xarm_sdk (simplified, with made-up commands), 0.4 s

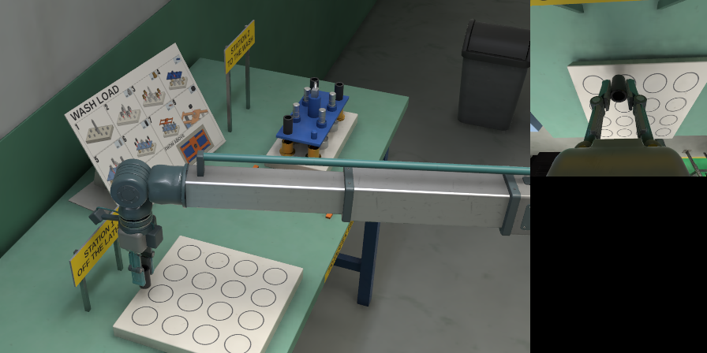R 1025 244 61, 0 0 -100, -8 -100 0, 24. Base. Camera 464 1264 1138, 23 -77 -59, -96 -28 0
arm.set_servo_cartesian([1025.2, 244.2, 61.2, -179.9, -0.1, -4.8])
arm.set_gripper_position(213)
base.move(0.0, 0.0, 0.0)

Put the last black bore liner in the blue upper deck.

arm.set_servo_cartesian([1023.3, 239.5, 71.1, -179.8, -0.1, -4.8])
arm.set_gripper_position(0)
base.move(0.0, -0.3, 0.0)
